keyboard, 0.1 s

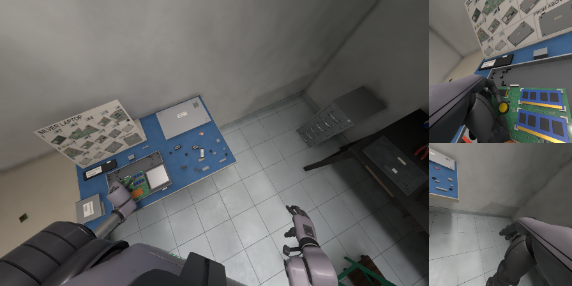R 335 733 -96, 0 100 0, 32 0 95, 96, tips 15 -12 123, 26 105 124, 5 106 125, -16 106 122, -40 102 103. L -516 883 60, 3 100 -1, 94 -3 -35, 12, tips 15 -27 109, 23 -66 110, 5 -43 75, -11 -40 66, -27 -38 59. Base. Head 19 69. Camera 1709, 0 93 36, 100 0 0

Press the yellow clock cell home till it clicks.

L> d2 f2 s1 l1
